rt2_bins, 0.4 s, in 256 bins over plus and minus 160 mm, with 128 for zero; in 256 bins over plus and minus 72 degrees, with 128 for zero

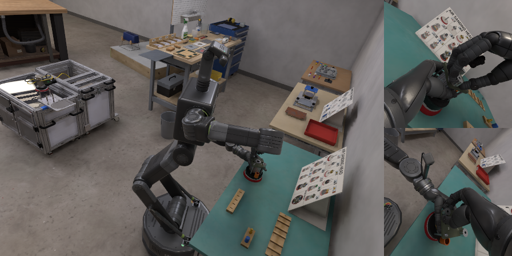R 353 44 945, 0 0 -100, 26 97 0, 17, tips 15 30 124, 24 62 125, 7 64 125, -10 40 66, -22 39 60. L 388 16 896, 33 -94 -9, -94 -33 1, 51, tips 15 -18 128, 27 -87 127, 3 -81 131, -13 -118 118, -30 -109 99. Base. Camera 105 -1127 1840, -9 82 -56, 97 21 14

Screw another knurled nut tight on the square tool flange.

0 128 129 127 128 128 120 255 130 145 121 126 121 125 128 118 124 128 128 125 129 128 126 128 128 128 128 128 128 159 128 128 128 128 128 128 128 128 128 128 128 128 128 128 128 128 128 128
